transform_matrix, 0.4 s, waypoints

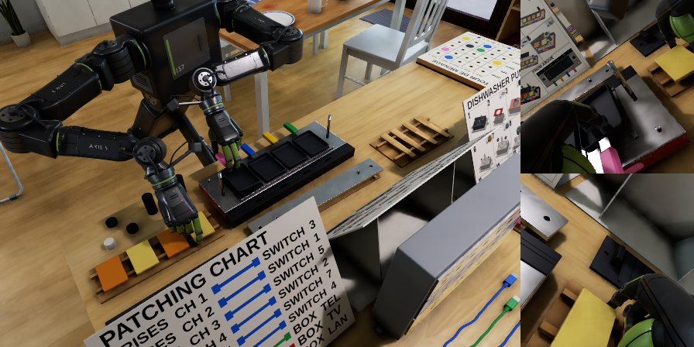R 468 -375 25, 0 0 -100, 96 -28 0, 50, tips 16 2 125, 16 90 126, 6 45 63, -10 43 56, -22 42 51. L 392 -171 66, 5 -10 -99, -97 23 -7, 71, tips 15 -3 125, 24 -88 126, 6 -89 125, -10 -42 56, -22 -42 51. Base. Camera 980 -653 767, -48 51 -71, 76 65 -5
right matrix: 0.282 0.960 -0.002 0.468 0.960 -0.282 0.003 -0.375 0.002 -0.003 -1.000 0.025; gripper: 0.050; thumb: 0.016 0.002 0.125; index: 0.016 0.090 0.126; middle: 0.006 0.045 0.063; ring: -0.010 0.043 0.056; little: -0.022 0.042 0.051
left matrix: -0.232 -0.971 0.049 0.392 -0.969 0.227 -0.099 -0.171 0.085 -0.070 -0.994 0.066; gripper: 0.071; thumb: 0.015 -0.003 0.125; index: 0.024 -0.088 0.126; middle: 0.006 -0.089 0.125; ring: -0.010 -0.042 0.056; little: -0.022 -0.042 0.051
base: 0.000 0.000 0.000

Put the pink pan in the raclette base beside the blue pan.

right matrix: 0.282 0.959 -0.002 0.469 0.959 -0.282 0.002 -0.375 0.001 -0.003 -1.000 0.025; gripper: 0.035; thumb: 0.016 0.018 0.125; index: 0.016 0.074 0.126; middle: 0.006 0.044 0.063; ring: -0.011 0.043 0.055; little: -0.021 0.041 0.052
left matrix: -0.219 -0.973 0.067 0.394 -0.974 0.214 -0.076 -0.165 0.060 -0.082 -0.995 0.053; gripper: 0.056; thumb: 0.016 -0.022 0.124; index: 0.024 -0.079 0.126; middle: 0.006 -0.081 0.124
